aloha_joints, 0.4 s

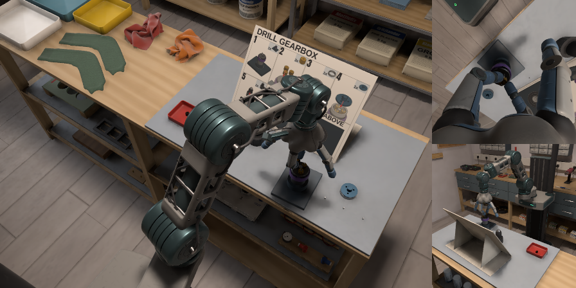R joints -14 28 23 93 0 64 -18, 619 -57 150, 0 0 -100, 100 8 0, 10, tips 0 -15 156, 101 0 154, 0 14 155, -101 0 154. Torso joints 589. Camera 13 -276 1063, 46 39 -80, 59 -81 -6
[-0.247, 0.484, 0.410, 1.624, 0.007, 1.109, -0.322, 0.06, 0.000, -0.015, 0.156, 0.101, 0.000, 0.154, 0.000, 0.014, 0.155, -0.101, 0.000, 0.154, 0.589]

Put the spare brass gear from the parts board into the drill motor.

[-0.249, 0.487, 0.416, 1.637, 0.006, 1.090, -0.322, 0.00, 0.000, -0.011, 0.154, 0.101, 0.000, 0.154, 0.000, 0.010, 0.154, -0.101, 0.000, 0.154, 0.589]
